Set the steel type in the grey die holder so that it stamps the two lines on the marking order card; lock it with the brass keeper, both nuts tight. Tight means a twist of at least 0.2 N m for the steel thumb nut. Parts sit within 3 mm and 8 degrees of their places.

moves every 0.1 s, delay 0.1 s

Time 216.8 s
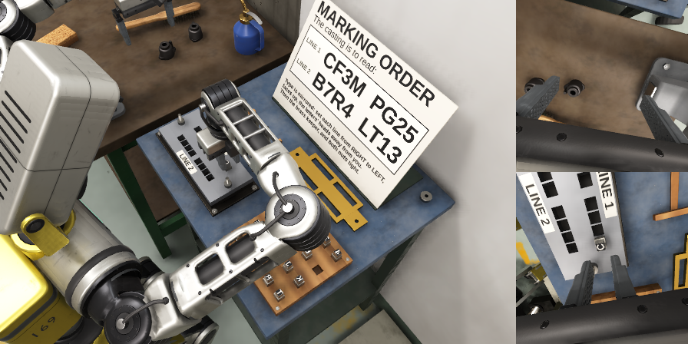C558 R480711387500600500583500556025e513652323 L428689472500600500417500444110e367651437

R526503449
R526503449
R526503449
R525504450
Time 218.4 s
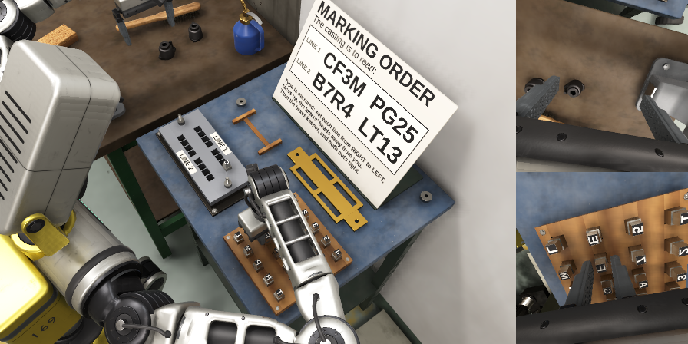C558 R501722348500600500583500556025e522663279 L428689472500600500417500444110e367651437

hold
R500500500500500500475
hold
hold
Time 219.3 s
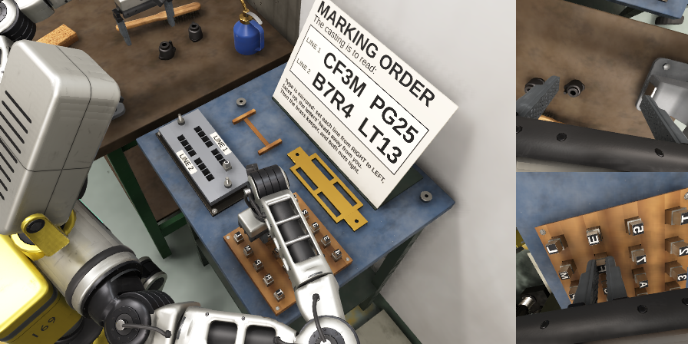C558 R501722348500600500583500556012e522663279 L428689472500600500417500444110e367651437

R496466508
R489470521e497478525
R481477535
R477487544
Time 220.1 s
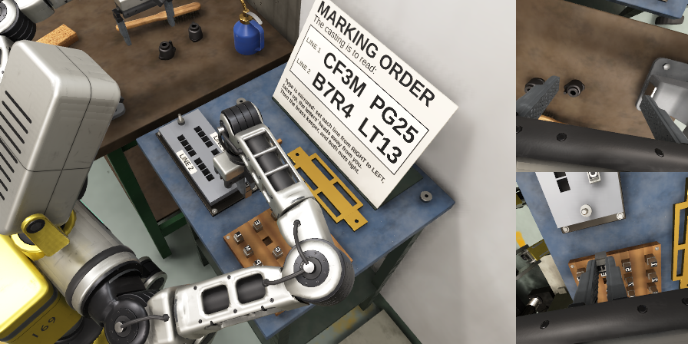C558 R488704371500600499583501556012e518650306 L428689472500600500417500444110e367651437

R476501545
R479501540
R482501535
R488505525
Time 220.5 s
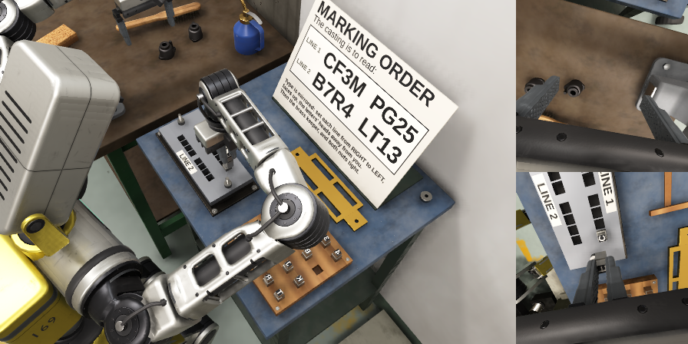C558 R478705390500600499583501556012e510648325 L428689472500600500417500444110e367651437

R493510515
R497515506
R500518502
R501515500
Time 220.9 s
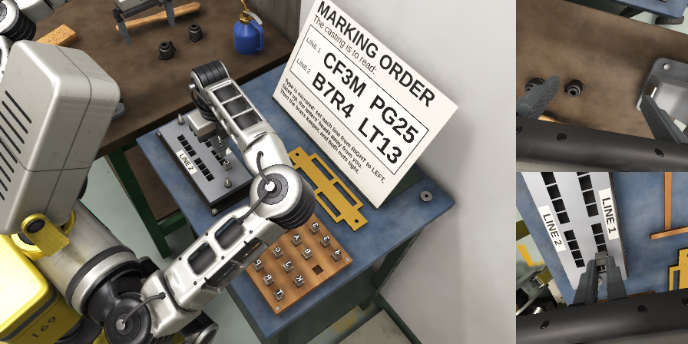C558 R474707397500600500583500556012e507650333 L428689472500600500417500444110e367651437

R501510499
R500505499
hold
hold
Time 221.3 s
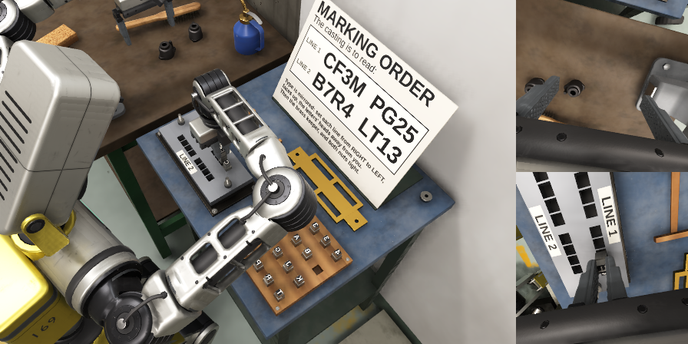C558 R475713397500600500583500556012e507652333 L428689472500600500417500444110e367651437

hold
R500502501
R501504501
R501506500
R500505500
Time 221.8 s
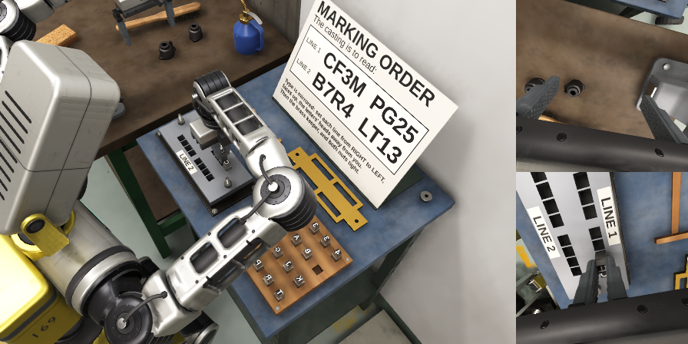C558 R475714398500600500583500556012e507653333 L428689472500600500417500444110e367651437

R500505500
R500506500
R500508501
R500507501
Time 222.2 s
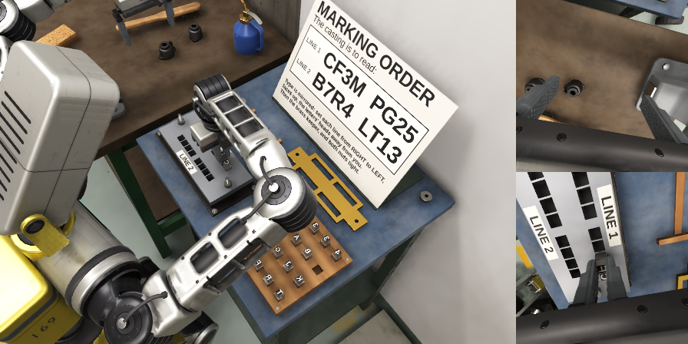C558 R475717397500600500583500556012e508653334 L428689472500600500417500444110e367651437

R500505501
hold
R500501501
hold
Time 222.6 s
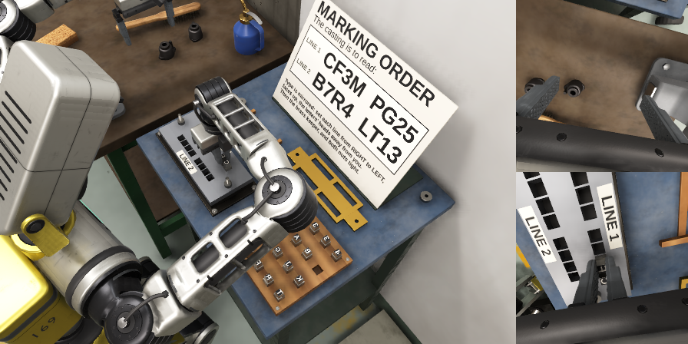C558 R475719397500600500583501556012e508655334 L428689472500600500417500444110e367651437

hold
R501500501500500500514
R501500501500500500513
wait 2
R499496500
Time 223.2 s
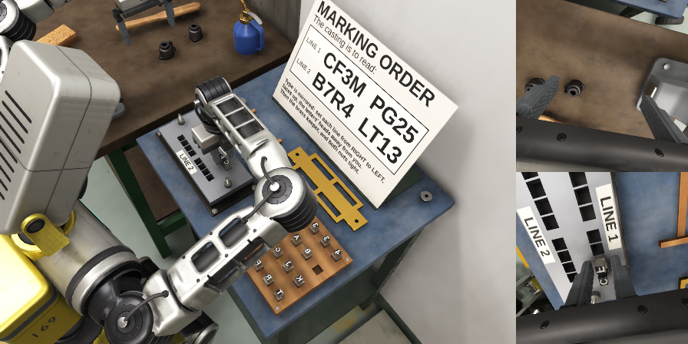C558 R475719398500600499583501556025e508655334 L428689472500600500417500444110e367651437

R499485500
R504478497
R516482487
R528490477e514494471
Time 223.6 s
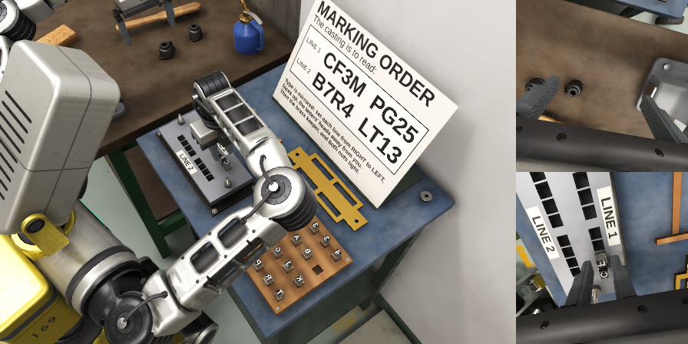C558 R475714397500600500583500556025e508653333 L428689472500600500417500444110e367651437

R535497470
R538501468
R538502467
R538502467
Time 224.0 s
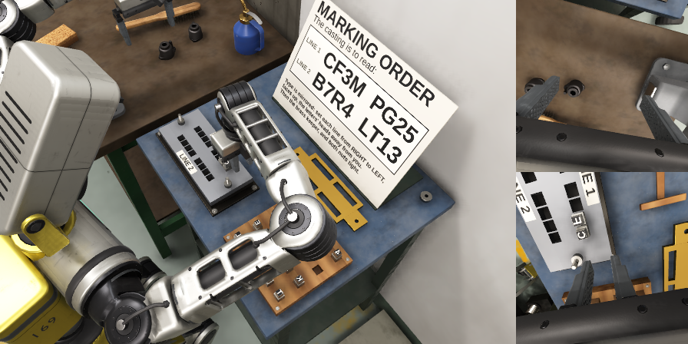C558 R489711386500600500583500556025e515652319 L428689472500600500417500444110e367651437

R538502468
R539502468e508506462
R539502468
R539502468
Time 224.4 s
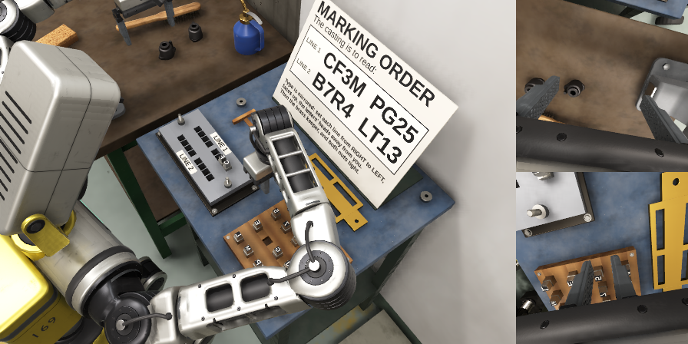C558 R505712372499600500583501556025e520656302 L428689472500600500417500444110e367651437

R539502467
R536505470
R529512475
R520516483
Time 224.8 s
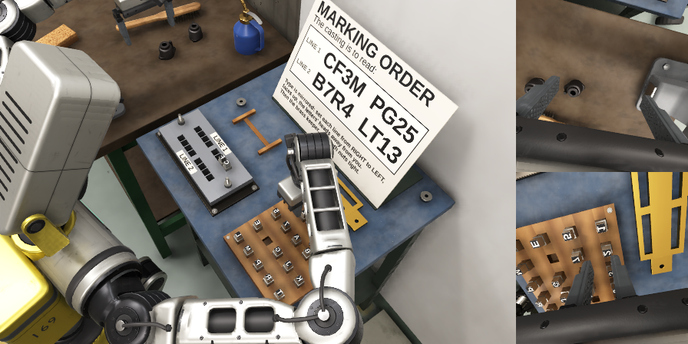C558 R522713359499600500583500556025e522660287 L428689472500600500417500444110e367651437

R510511492
hold
hold
hold
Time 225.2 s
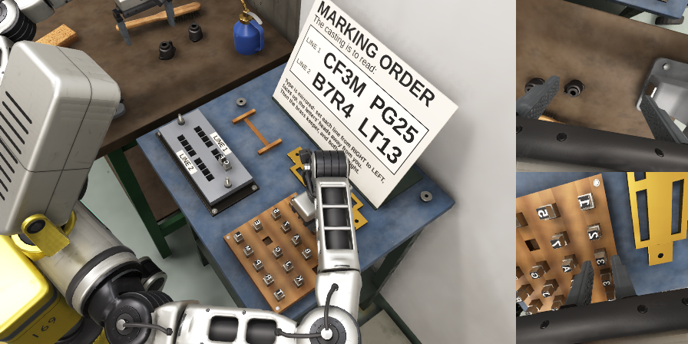C558 R527718354499600500583501556025e522663282 L428689472500600500417500444110e367651437

R499506500
R498511500
R498512500
R499508500e500499500
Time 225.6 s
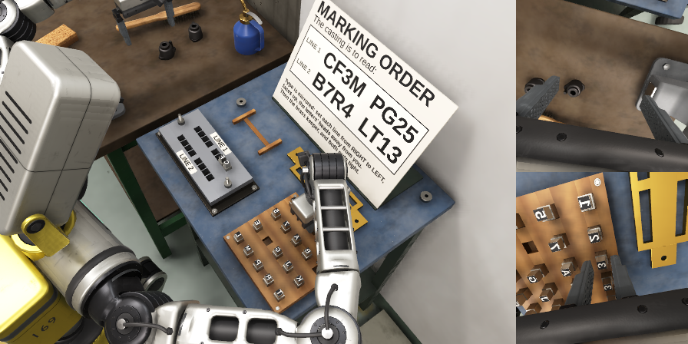C558 R527720354500600500583501556025e522664283 L428689472500600500417500444110e367651437

hold
hold
hold
R500500500500500500475
hold
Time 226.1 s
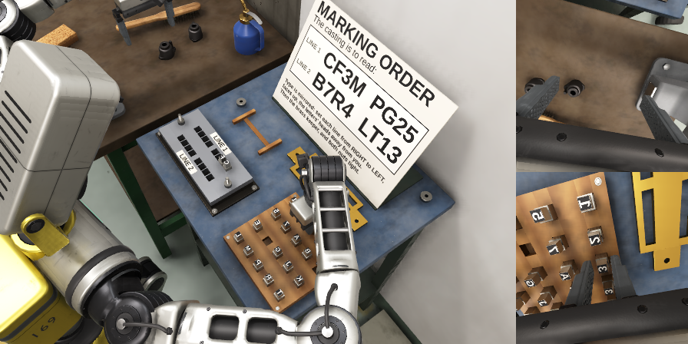C558 R526722354500600500583501556025e522664283 L428689472500600500417500444110e367651437

hold
hold
R501495500
R501485500
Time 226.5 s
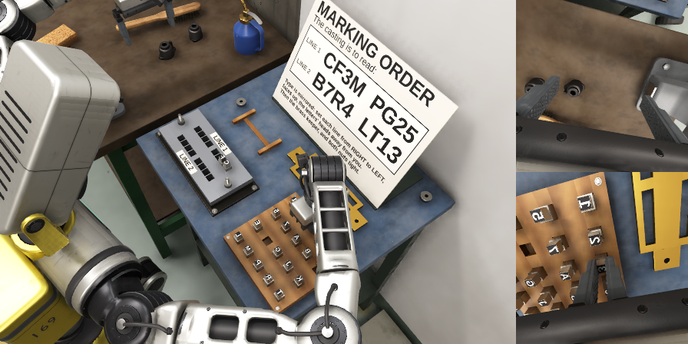C558 R526722354500600499583501556012e522664283 L428689472500600500417500444110e367651437

R498474501
R495466504
R487467511
R475473522
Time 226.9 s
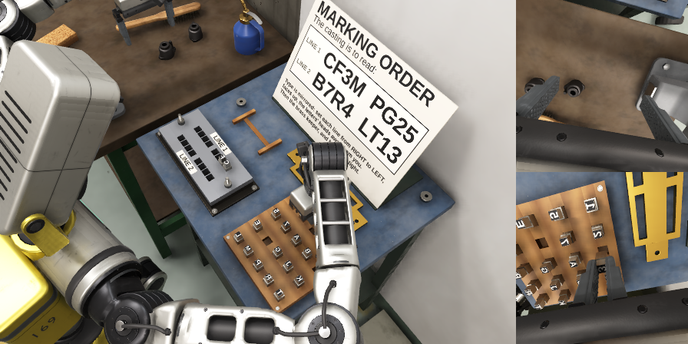C558 R525711356500600500583500556012e522661283 L428689472500600500417500444110e367651437

R467482529e497482529
R466492531e496484531
R466498530
R466500530
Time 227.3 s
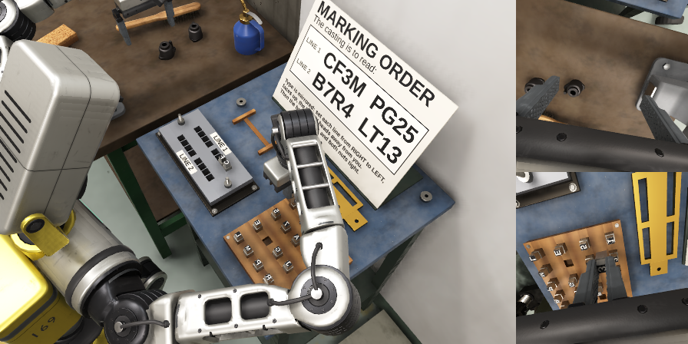C558 R512704367500600499583500556012e520654294 L428689472500600500417500444110e367651437

R465500531
R465501531
R465501531
R465500531e486492536
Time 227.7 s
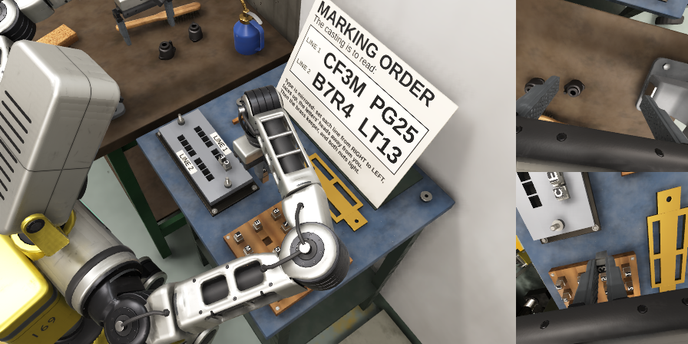C558 R497705380500600499583501556012e518651309 L428689472500600500417500444110e367651437

R465500531e483492536
R465500531
R466500529
R468500527
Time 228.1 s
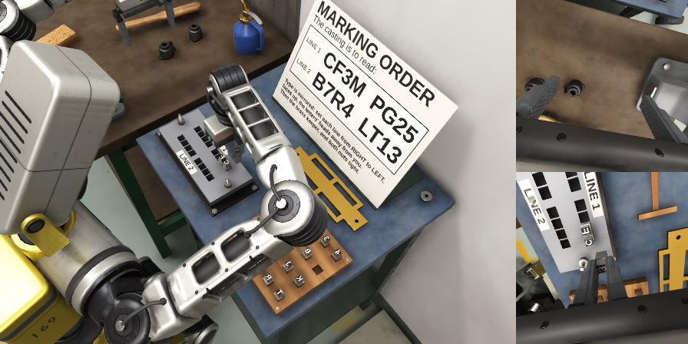C558 R482705393500600499583501556012e510648325 L428689472500600500417500444110e367651437

R475502522
R483507515
R491512508
R497517503
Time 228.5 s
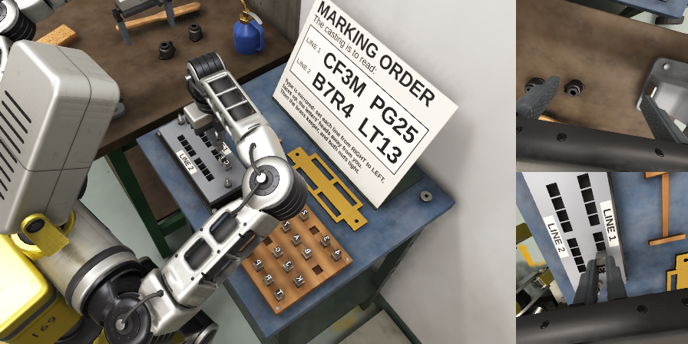C558 R472707401500600499583501556012e504649336 L428689472500600500417500444110e367651437

R500517500
R500513500
R500507500
hold
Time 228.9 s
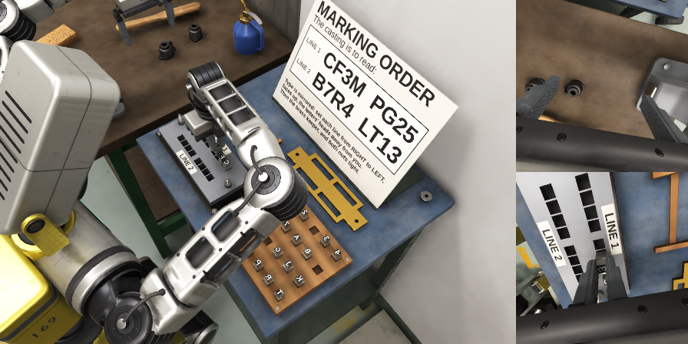C558 R472712402500600500583501556012e504652337 L428689472500600500417500444110e367651437

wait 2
R500501499
R501503498
R501505498
R500505499
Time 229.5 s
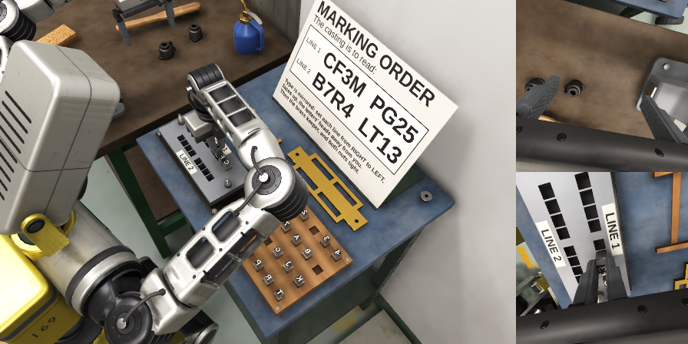C558 R472714401500600500583501556012e504652337 L428689472500600500417500444110e367651437

R500505499
R500506499
R500506500
R500506500
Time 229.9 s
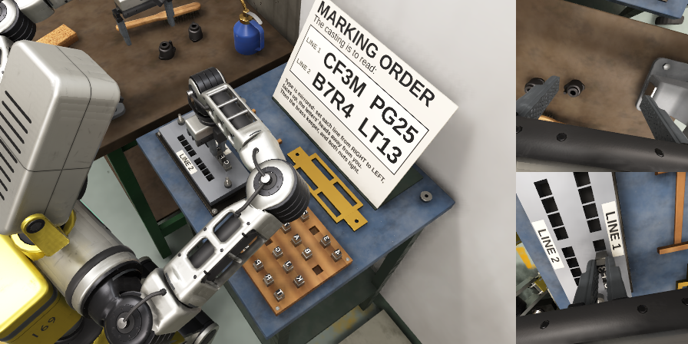C558 R472716401500600500583500556012e505653337 L428689472500600500417500444110e367651437

R500506500
R500505500
hold
hold
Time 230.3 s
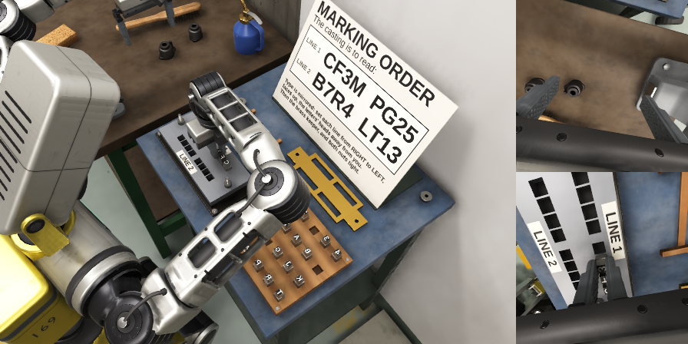C558 R472719401500600500583501556012e505654338 L428689472500600500417500444110e367651437

R500501500500500500514
R500501500500500500513
hold
hold
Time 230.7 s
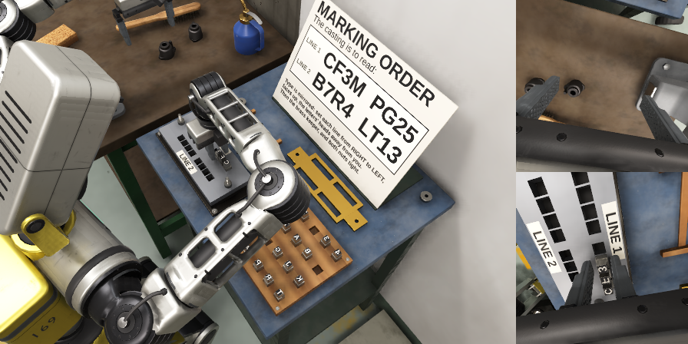C558 R472719401500600500583501556025e505654338 L428689472500600500417500444110e367651437

R500496500
R500486500
R502478496e499486493
R506481482
R511489466
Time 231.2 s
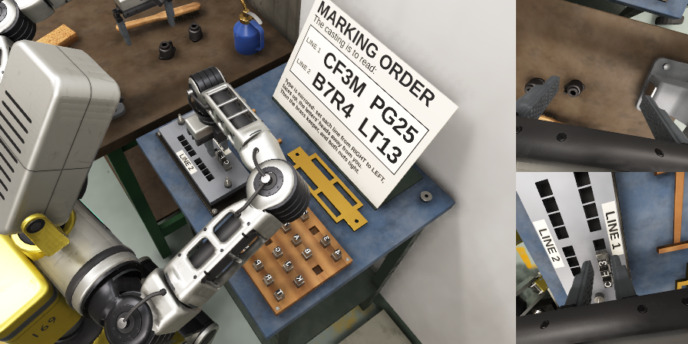C558 R472714400500600500583501556025e505652336 L428689472500600500417500444110e367651437

R515496454
R516500448
R516503445
R516504445
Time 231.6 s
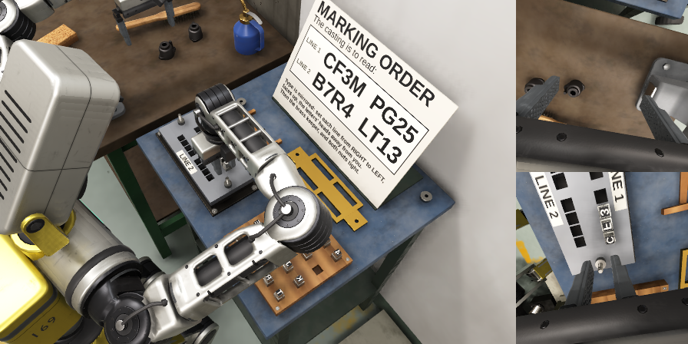C558 R477711386500600500583500556025e513649320 L428689472500600500417500444110e367651437

R516503445e513505444
R516503445
R517503445
R516505448
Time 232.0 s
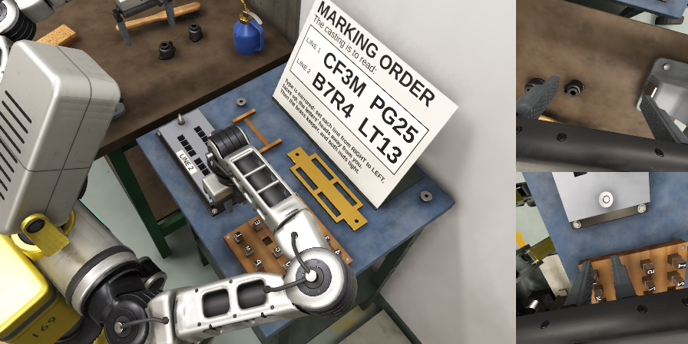C558 R485712360500600500583500556025e520652296 L428689472500600500417500444110e367651437

R512512458
R508517471
R504512486
R502504496
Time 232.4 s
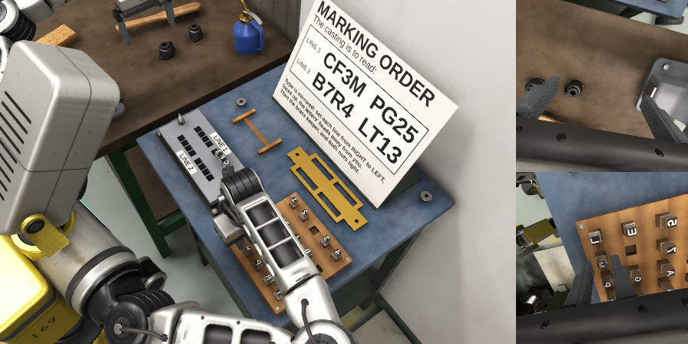C558 R490716343500600500583500556025e520660276 L428689472500600500417500444110e367651437

hold
hold
R500506500
R499511500
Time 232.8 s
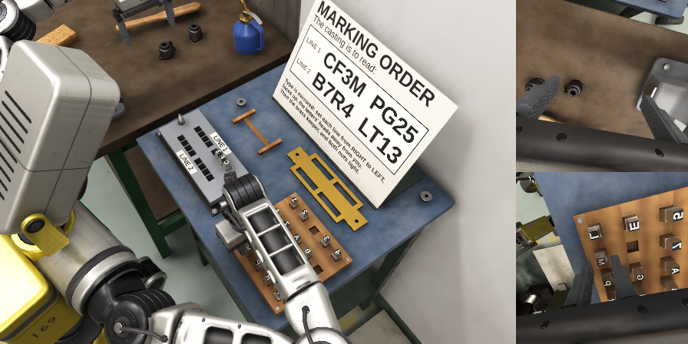C558 R491718341500600500583500556025e520661275 L428689472500600500417500444110e367651437

R499511500
R500507500
R500504500
hold
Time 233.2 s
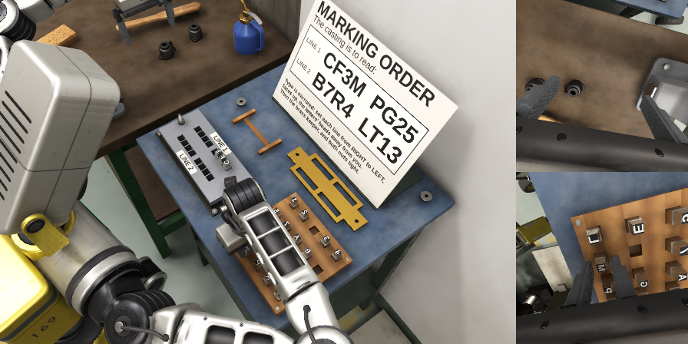C558 R491722341500600500583501556025e521663276 L428689472500600500417500444110e367651437

hold
R500500500500500500475
hold
hold
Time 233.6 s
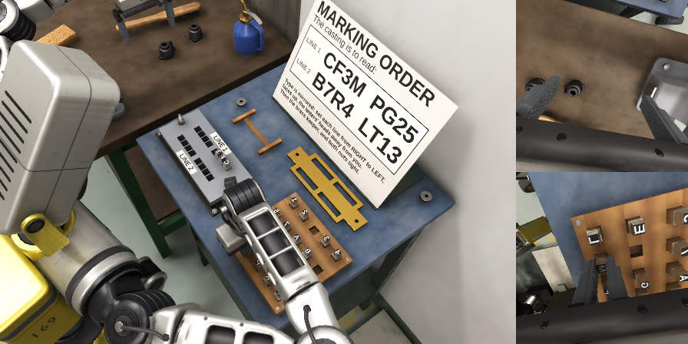C558 R490722341500600500583501556012e521663276 L428689472500600500417500444110e367651437

hold
R500498500
R500489500e498493499
R500479501e497489499
R499470504e497486502
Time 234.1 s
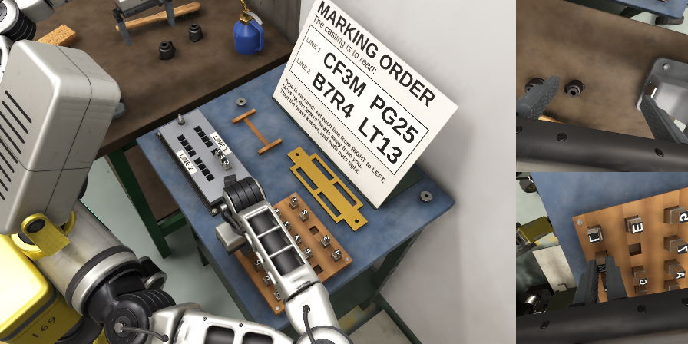C558 R490719341500600500583501556012e521662276 L428689472500600500417500444110e367651437

R497466510e497483510
R492470523
R488477537
R486488547
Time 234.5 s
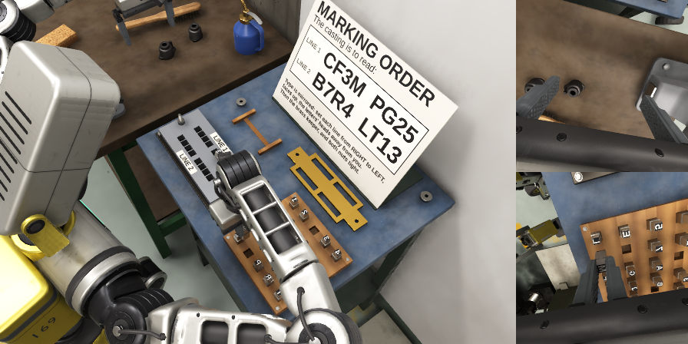C558 R488706348500600500583500556012e519654281 L428689472500600500417500444110e367651437

R485496550
R484500550e491487552
R484501550e488489550
R484501550
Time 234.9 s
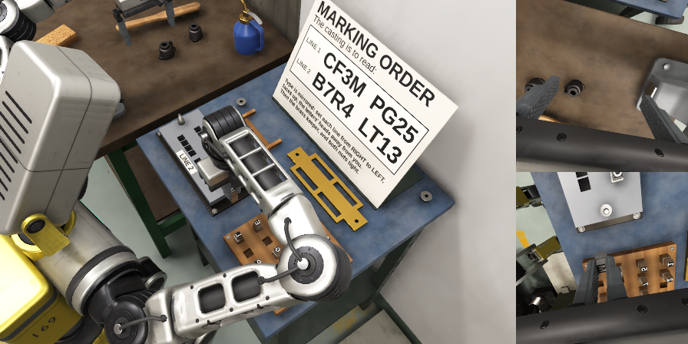C558 R482704366500600499583501556012e517647303 L428689472500600500417500444110e367651437

R484500550
R484500550
R484500549
R486500545
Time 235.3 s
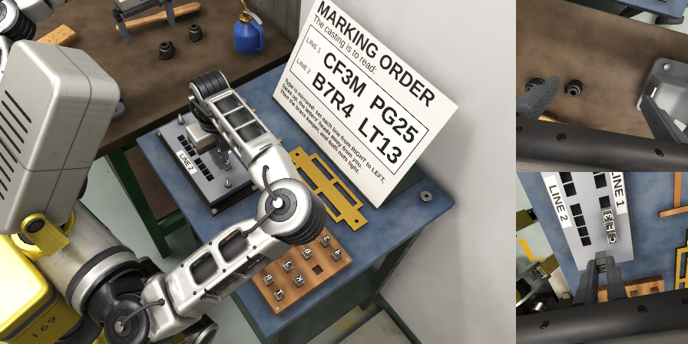C558 R474704390499600499583501556012e509646324 L428689472500600500417500444110e367651437

R488501538
R493505527
R496510517
R499515508
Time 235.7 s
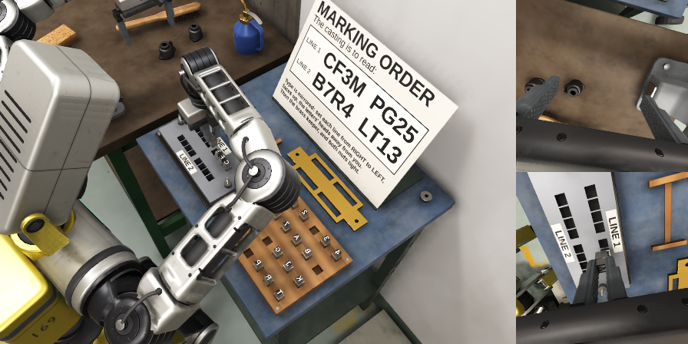C558 R469705403500600499583501556012e501648338 L428689472500600500417500444110e367651437

R500518502
R501515500
R501510500e501501499
R501505500
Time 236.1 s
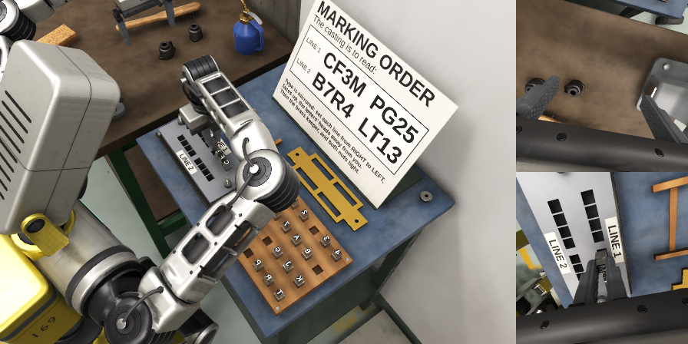C558 R469712405500600500583501556012e501651341 L428689472500600500417500444110e367651437

hold
hold
R501501499
R501503498
R501505498
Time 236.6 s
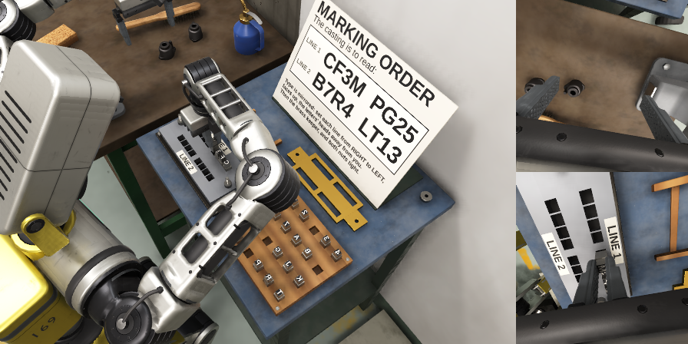C558 R470713405500600500583501556012e501651341 L428689472500600500417500444110e367651437

R501506499
R500506499
R500506500
R500506500
